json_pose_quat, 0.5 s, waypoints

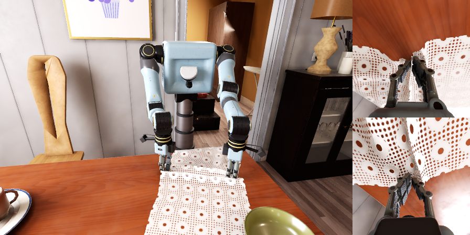R 545 -209 17, -2 1 -100, 87 -49 -2, 2. L 629 59 18, -1 1 -100, 88 -48 -1, 3. Camera 1190 -276 527, -91 16 -38, 17 99 2
{"right": {"position": [0.545, -0.209, 0.017], "rotation": [0.011, -0.864, -0.503, 0.004], "gripper": 0.002}, "left": {"position": [0.629, 0.059, 0.018], "rotation": [0.004, -0.859, -0.512, 0.001], "gripper": 0.003}}

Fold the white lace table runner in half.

{"right": {"position": [0.528, -0.198, 0.029], "rotation": [0.010, -0.855, -0.518, 0.004], "gripper": 0.026}, "left": {"gripper": 0.006}}
